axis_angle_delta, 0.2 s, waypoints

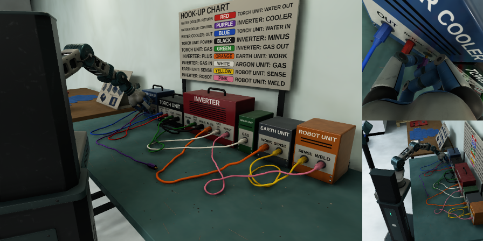R 675 -405 61, 14 -62 -77, -97 -23 1, 12, tips 0 -13 156, -12 0 129, 0 18 157, 24 0 97. Base. Camera -663 -192 391, 92 -28 -28, -30 -95 -2

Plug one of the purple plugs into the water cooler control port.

position: 0.2 -0.5 0.0; gripper: 0.0; thumb: 0.0 0.9 -0.5; index: -0.1 0.0 -0.1; middle: 0.0 -1.1 -0.5; ring: 0.0 0.0 0.2
base: 0.0 0.0 0.0
